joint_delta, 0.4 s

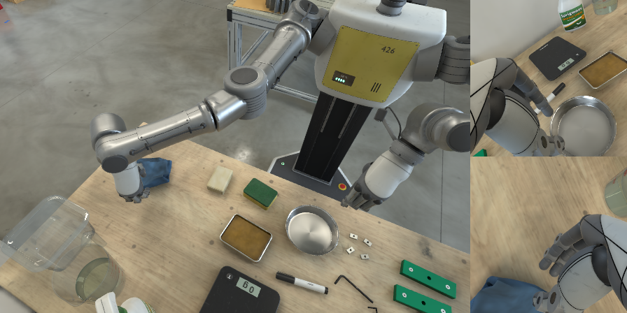R joints 91 15 113 41 -88 -83 -70, 703 -471 79, -43 -27 -86, 74 45 -50, 30, tips 15 28 134, 25 74 136, 6 74 135, -11 74 132. L joints 100 63 -85 118 -107 57 -104, 550 71 194, -3 -17 -99, -98 21 0, 17, tips 15 -28 134, 16 -74 136, 7 -47 80, -11 -43 71. Torso joints 737. Camera 948 -49 759, -54 -26 -80, -44 90 1

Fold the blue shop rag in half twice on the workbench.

R523484530567489517460501t500500500i500500500m500500500r500500500 L499500499502497499502500t500500500i500500500m500500500r500500500 T502
